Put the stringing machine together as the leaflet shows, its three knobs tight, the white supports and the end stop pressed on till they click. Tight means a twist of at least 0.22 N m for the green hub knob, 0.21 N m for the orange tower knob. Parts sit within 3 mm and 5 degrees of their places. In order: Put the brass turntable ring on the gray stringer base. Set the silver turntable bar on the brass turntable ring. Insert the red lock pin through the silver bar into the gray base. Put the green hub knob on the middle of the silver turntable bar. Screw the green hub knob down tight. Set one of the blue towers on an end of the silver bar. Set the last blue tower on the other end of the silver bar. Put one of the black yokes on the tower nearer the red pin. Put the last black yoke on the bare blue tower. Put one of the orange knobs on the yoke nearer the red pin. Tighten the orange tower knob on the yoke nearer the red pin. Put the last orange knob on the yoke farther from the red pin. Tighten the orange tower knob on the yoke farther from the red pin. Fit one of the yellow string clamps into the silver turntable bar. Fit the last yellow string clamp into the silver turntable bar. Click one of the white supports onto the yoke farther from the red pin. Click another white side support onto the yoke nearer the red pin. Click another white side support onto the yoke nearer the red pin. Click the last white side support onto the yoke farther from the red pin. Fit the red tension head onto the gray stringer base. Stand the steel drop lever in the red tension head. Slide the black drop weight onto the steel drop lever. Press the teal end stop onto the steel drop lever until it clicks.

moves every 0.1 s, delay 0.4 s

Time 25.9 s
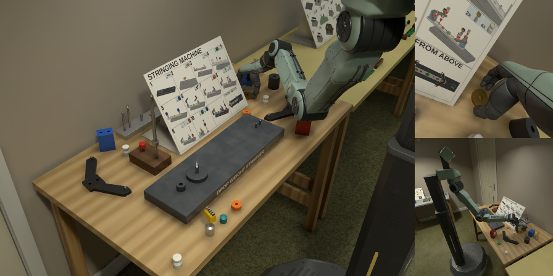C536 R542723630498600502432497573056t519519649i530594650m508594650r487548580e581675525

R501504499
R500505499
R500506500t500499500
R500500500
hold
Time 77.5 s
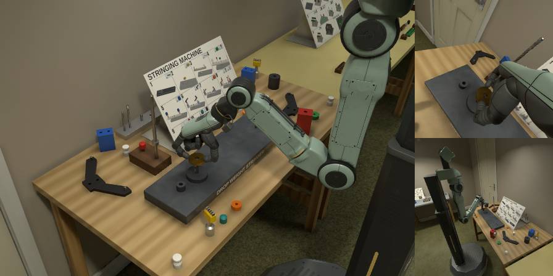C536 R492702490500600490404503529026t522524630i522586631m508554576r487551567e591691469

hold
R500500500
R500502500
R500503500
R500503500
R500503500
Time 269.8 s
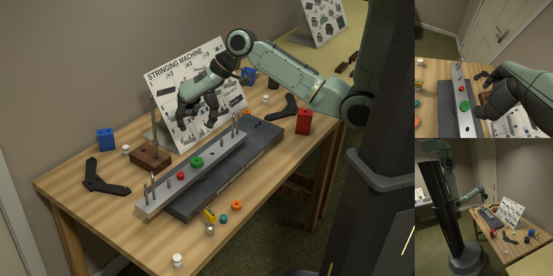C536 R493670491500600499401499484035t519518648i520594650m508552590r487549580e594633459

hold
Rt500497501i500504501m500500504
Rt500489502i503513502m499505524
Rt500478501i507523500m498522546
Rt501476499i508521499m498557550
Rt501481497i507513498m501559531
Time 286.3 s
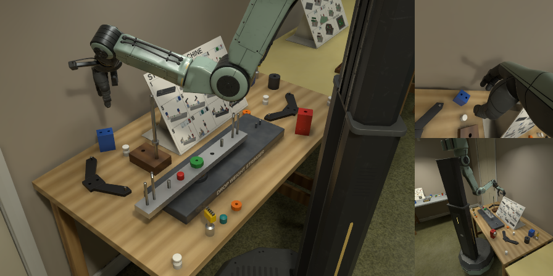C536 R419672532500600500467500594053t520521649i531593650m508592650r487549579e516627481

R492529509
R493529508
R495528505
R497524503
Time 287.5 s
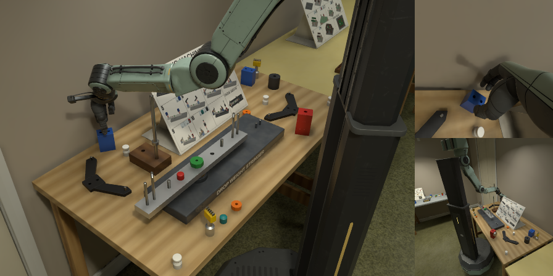C536 R411703539500600500470500595053t520520649i531592650m508593650r487549580e504622486

R501502500
R501505500
R501507500
R500510500
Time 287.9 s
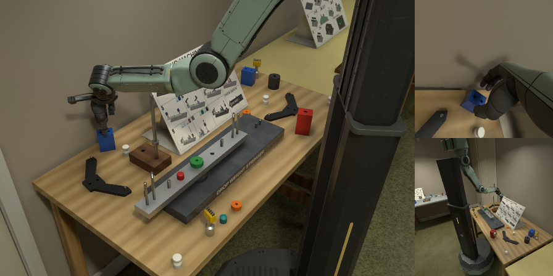C536 R411704539499600500470500595053t520520649i531592650m508593650r487549580e504622486

R500511500
R500512499
R500512499500501500500
R500511499
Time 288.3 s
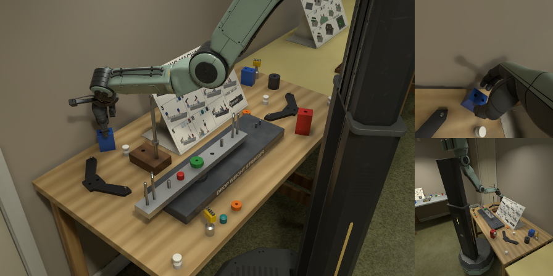C536 R412706539499600500470500595053t520520649i531592650m508593650r487549580e503621486

R500508499
R500505500
R500503500
hold
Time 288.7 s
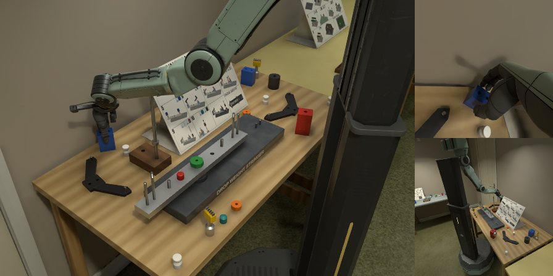C536 R412712539500600500470500596053t520520649i531592650m508593650r487549580e501620487

hold
hold
hold
hold
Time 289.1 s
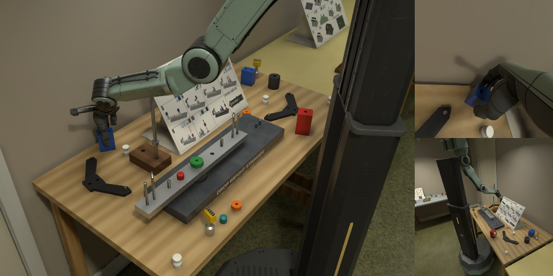C536 R412714539499600500470500596053t520520649i531592650m508593650r487549580e499619488

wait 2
Rt500503500i500496500m500496500
Rt500507500i500493500m500493500
Rt500510500i500490500m500490500
Rt500511500m500490500
Rt500501500i500499500m500499500
Rt500505499i499497499m500498499r500500498
R500501499t501513497i499493498m500494497r500500496
Rt501518495i499490497m500491496
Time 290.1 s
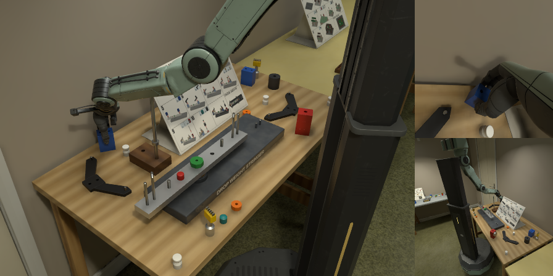C536 R412714539499600500470500596038t520528649i531584650m508585650r487549580e499619488

Ri499491498r500500496
Rt502519495i499489498m499489497r500500497
Rr500500497
Rr500501497
Rm500490497r500501497
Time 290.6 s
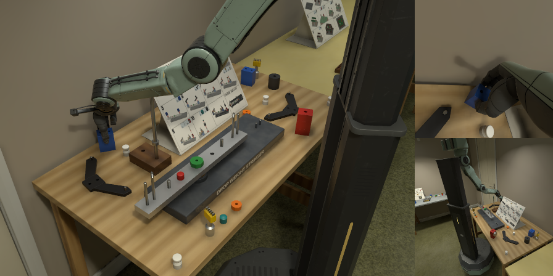C536 R412714539500600500470500596035t519529648i531583650m508584649r487549577e499619488

hold
Rr500501497
hold
hold
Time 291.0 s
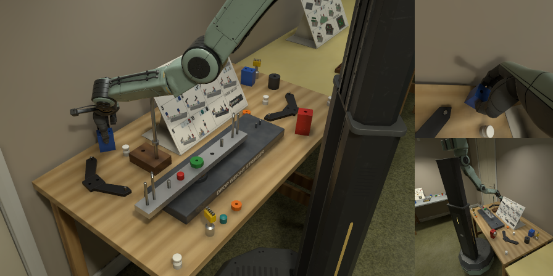C536 R412714539499600500470500596034t520529648i531583650m508583650r487549573e499619488

Rr500501498
hold
hold
R500497500
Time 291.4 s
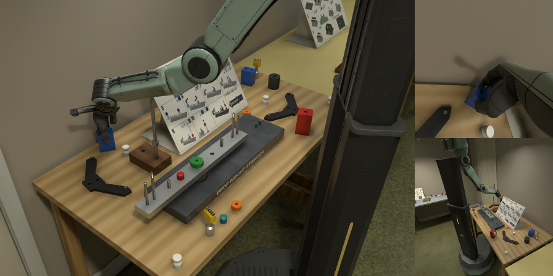C536 R412714539499600500470500596034t520529648i531583650m508583650r487550569e499619488

R501492500
R501484499
R502477499500499501500
R505470498501498501500
R510467498501497501500
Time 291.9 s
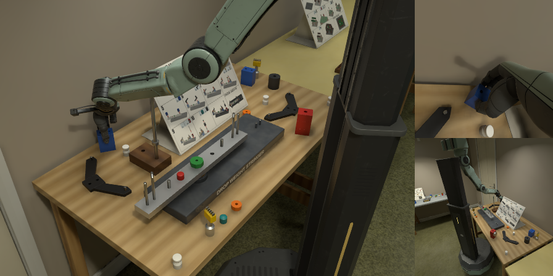C536 R412713539500600500470500596034t520529648i531583650m508583650r486551567e499619487

R513467495502495502500
R517468493502493502500
R520468493502492503500
R523467494503492503500
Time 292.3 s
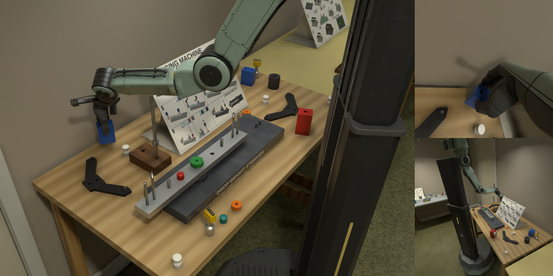C536 R414701538498600501468499595034t520529648i531583650m508583650r486551567e509624484

R525467493503491503500
R525467493503491503500
R525468493503491503500
R525467493503491503500
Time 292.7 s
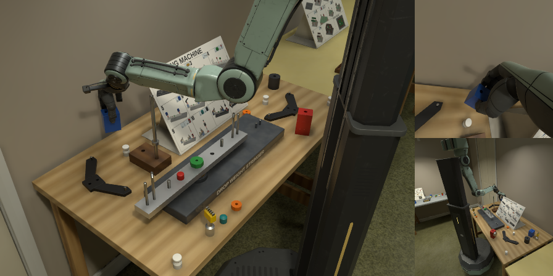C536 R423687535493600504458493590034t520529648i531583650m508583650r486551567e525630480

R525468493503492503500
R525469493502492502500
R525472495502494501500
R524475498501497499500
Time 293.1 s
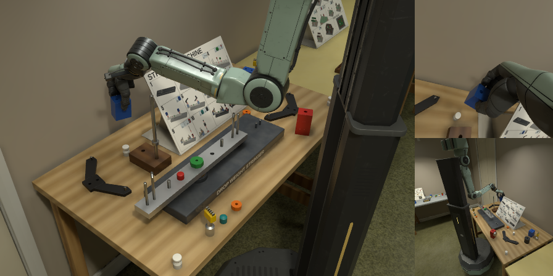C536 R432674533488599507447487584034t520529648i531583650m508583650r486551567e537632476

R526480502500501496500
R527484504499504494500
R529488506498506492500
R531489508497508491500
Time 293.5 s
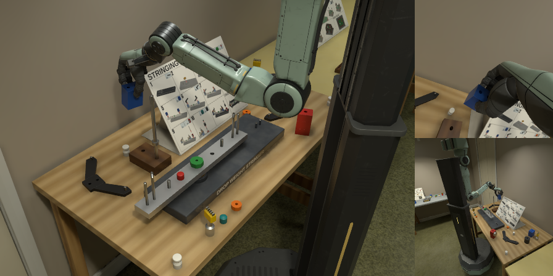C536 R443662530484598510439483578034t520529648i531583650m508583650r486551567e549633471

R533491510496507492500
R534492512495505495500
R536493512493502497500
R537494511492499500500
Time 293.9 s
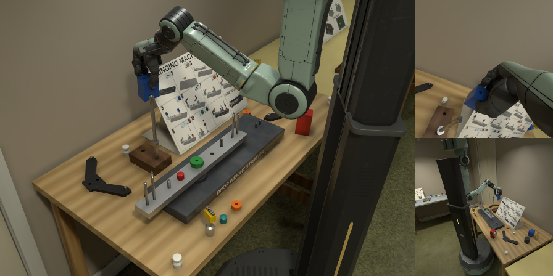C536 R456655532494599508443490581034t520529648i531583650m508583650r486551567e552633469

R535496510492497502500
R532497509492497502500
R530497509492497503500
R530498508492496503500
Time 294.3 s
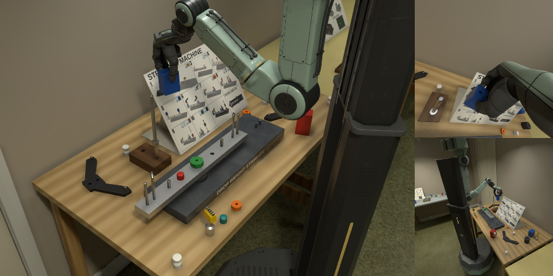C536 R474652537499600498446502584034t520529648i531583650m508583650r486551567e554633467

R531498508492496503500
R533498507493496503500
R535499505494495503500
R534502501497494502500
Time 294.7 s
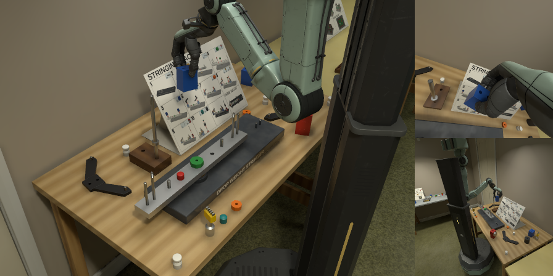C536 R486651540495599487442508581034t520529648i531583650m508583650r486551567e554632464

R531506495500494500500
R528509489504494499500
R526511484508494498500
R524513481510494497500
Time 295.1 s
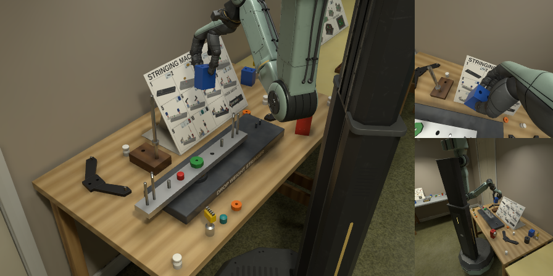C536 R500651542491597477436512575034t520529648i531583650m508583650r486551567e551632463

R524515480510494496500
R522514483509494497500
R518512486508495498500
R513508490506496498500
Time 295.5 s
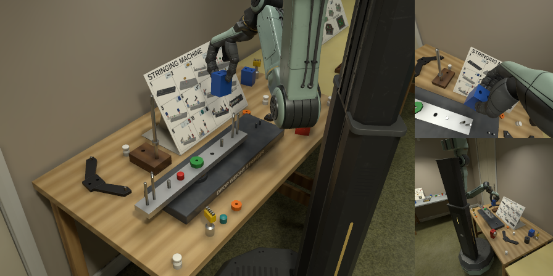C536 R514656536494599486428506569034t520529648i531583650m508583650r486551567e551630447

R508504493504498498500
R505502496502499499500
hold
hold
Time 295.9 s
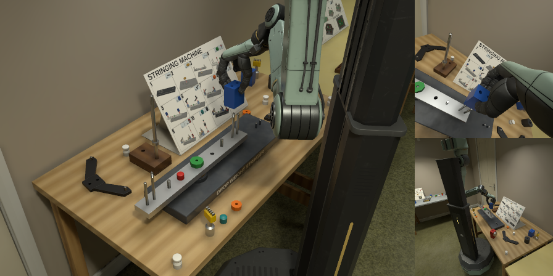C536 R522662531497600497423500564034t520529648i531583650m508583650r486551567e548626435

R500499500499500499500
hold
hold
Rt502528492i499485496m499486495
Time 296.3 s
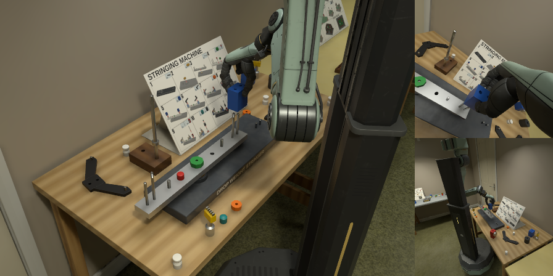C536 R523663529498600500422499563034t520529648i531583650m508583650r486551567e545624431

R500500499501500501500t502531490i498483495m499485494
R500502500501500502500t502532490i498482495m499484494
R501503500501500502500
R500503500501499502500
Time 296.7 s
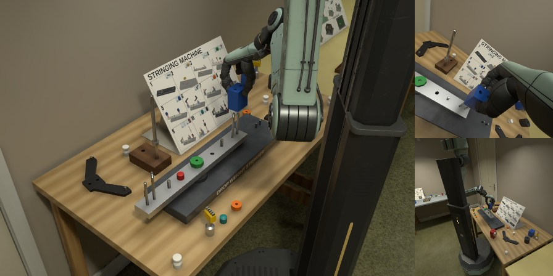C536 R523663529499600499422500563034t520529648i531583650m508583650r486551567e546625431

R500503500501499502500t504533490
R500502500
R500501500500500501500
hold
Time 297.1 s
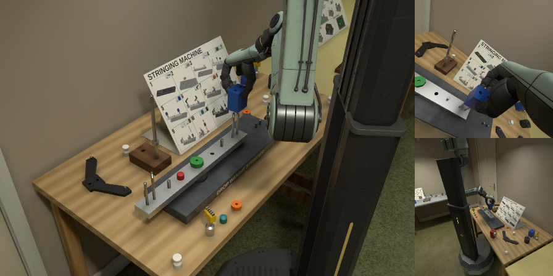C536 R523664529496600501422497563034t519529648i531581650m508582649r486551567e544624430

hold
hold
R500500500
R500502500
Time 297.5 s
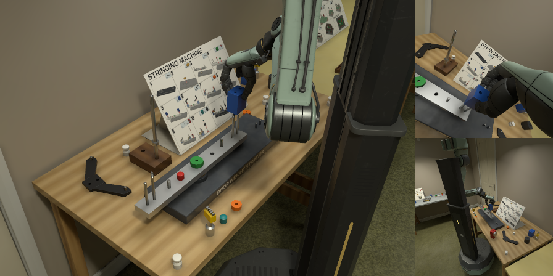C536 R523666529495600501422495562034t519529649i531581650m508582649r486551567e543624430

R500503500
R500504500
R500504500
R500504500
R500503500
R500503500
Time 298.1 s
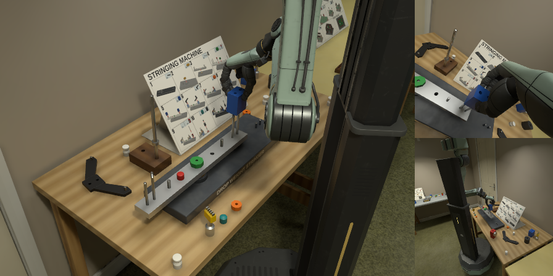C536 R523667530495600501422495562034t519529649i531581650m508582649r486551567e543624430

R500503500
R500504500
R500505500
R501505500
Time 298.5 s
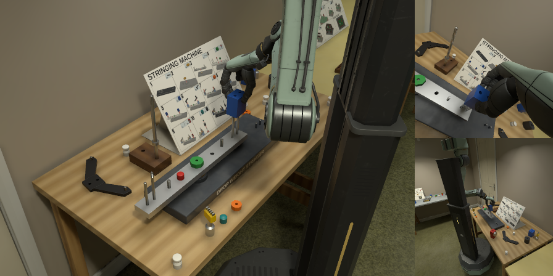C536 R523669530495600501422495562034t519529649i531581650m508582649r486551567e543624430

R501504500
R500503500
R500503500
R500504499
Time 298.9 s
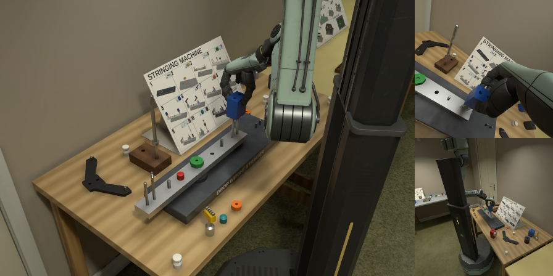C536 R523672530495600501422495562034t519529649i531581650m508582649r486551567e543624430

R500504500
R500503500
R500503500
R500504500
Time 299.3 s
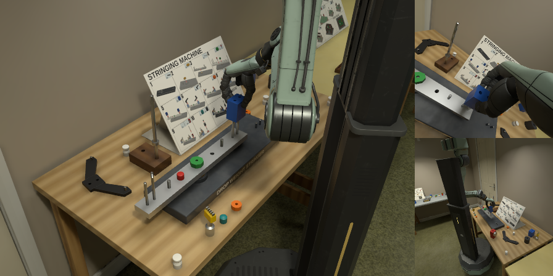C536 R523674530495600501422495562034t519529649i531581650m508582649r486551567e543624429

R500504500
R500503500
R500503500
R500504500
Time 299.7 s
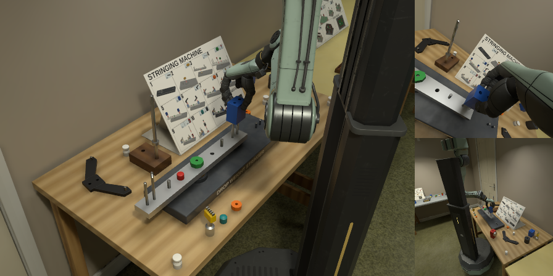C536 R523676530495600501422495562034t519529649i531581650m508582649r486551567e543624429

R500504500
R500504500
R500504500
R500504500
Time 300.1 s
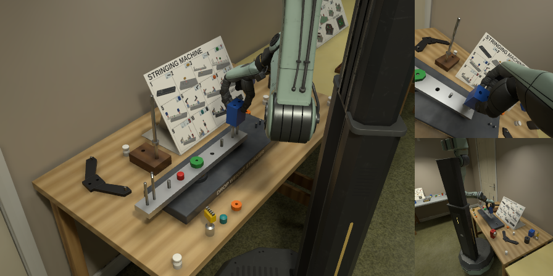C536 R523678530495600501422495562034t519529649i531581650m508582649r486551567e543624429

R500503500
R500503500
R500503500
R500504500t505533489m500485495
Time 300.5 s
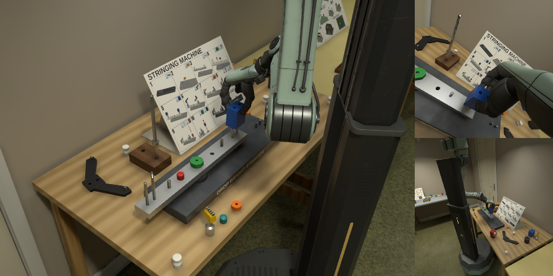C536 R523680530495600501422495562034t519529649i531582650m508582649r486551567e543624429

R500503500
R500503500
R500504500
R500504500
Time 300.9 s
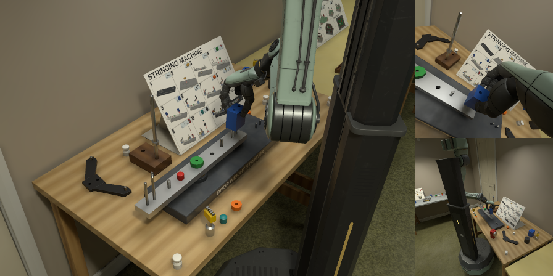C536 R523682530495600501422495562034t519529649i531582650m508582649r486551567e543624429

R500504500
R500504500
R500504500
R500504500
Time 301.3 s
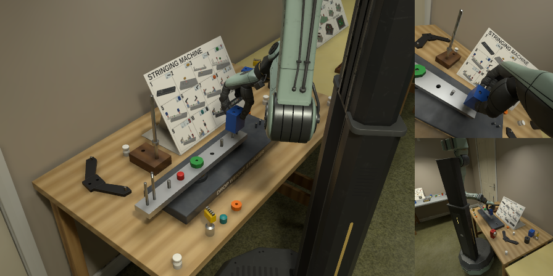C536 R523684530495600501422495562034t520529649i531582650m508582650r486551567e543624429

R500504499
R500504499
R501504500
R501504500
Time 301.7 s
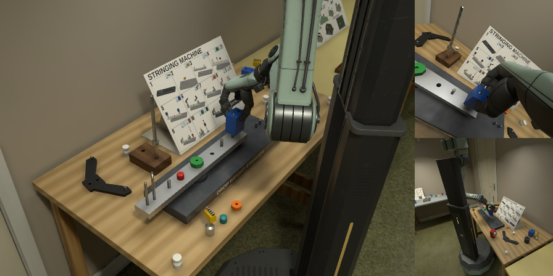C536 R523687530495600501422495562034t520529649i531582650m508582650r486551567e543624430

R500503500
R500503499
R500503499
R500504500
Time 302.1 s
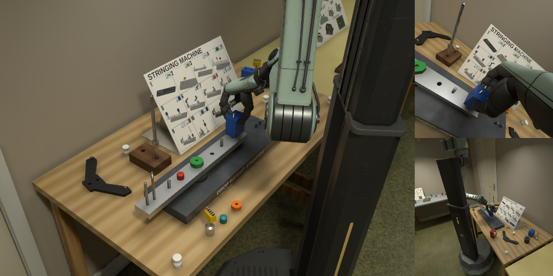C536 R523689530495600501422495562034t520529648i531582650m508582650r486551567e543624430

R500503500
hold
hold
R500501500t501517496i499491498m499492498
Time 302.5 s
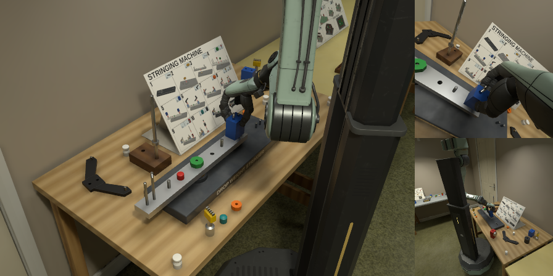C536 R523691530495600501422495562034t520529648i531582650m508582650r486551567e543624430

Rt500501500i500499500m500499500
Rt500499500i500501500m500501500
hold
Rt500500499
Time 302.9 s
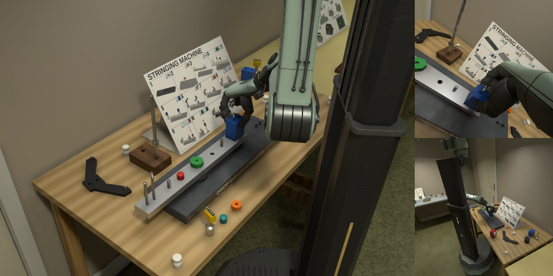C536 R523692530495600501422495562034t520529648i531582650m508582650r486551567e543624430

Rt500499500i500501500m500501500
Rt500495500i500505500m500505500r500500501
Rt500492500i500509499m500509499r500498506
Rt500491500i499510499m500510499r500497508
Rt500491500i499509500m500510500r500498508
Rm500506500r500499506
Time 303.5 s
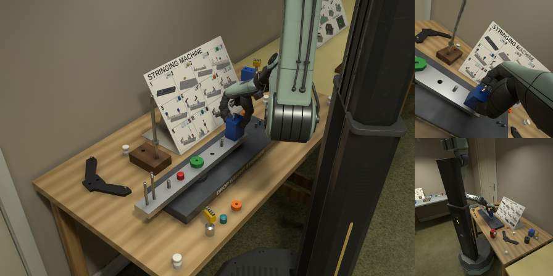C536 R523692530495600501422495562040t520526648i531585650m508585650r486551567e543624430

Ri500503500r500500504
hold
Rr500500501
Rt499500500
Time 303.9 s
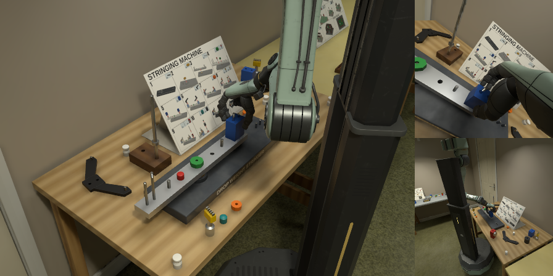C536 R523692530495600501422495562062t520515648i530597650m508597650r487548576e543624430

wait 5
R500496500
R501490500
R501483501500500499500
R501477503499501498500
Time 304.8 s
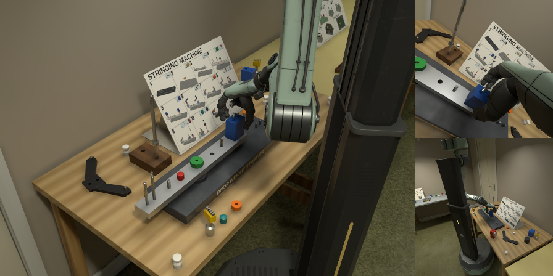C536 R523692530495600501422495562066t519514648i530599650m508599650r487548579e543624430

R503475509
R505476517499502500500
R506481527500503502500
R507488535500503504500
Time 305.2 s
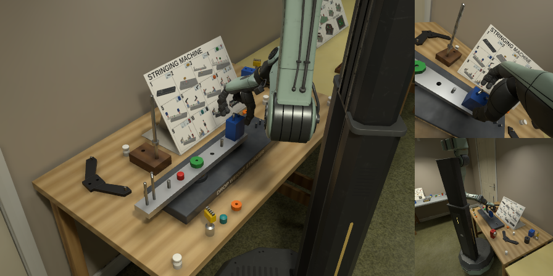C536 R523686530496600501422496562066t519514648i530599650m508599650r487548579e543624430

R510494540500504506500
R512497543500505507500
R512498543500504505500
R512498543499502503500
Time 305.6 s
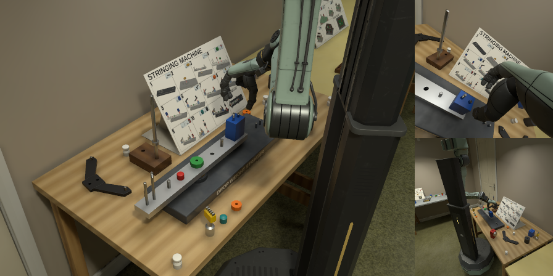C536 R526677539494600501424495565066t519514648i530599650m508599650r487548579e544626436

R510498545498500499500
R509497546497498496500
R507496545496496494500
R507496545495495492500
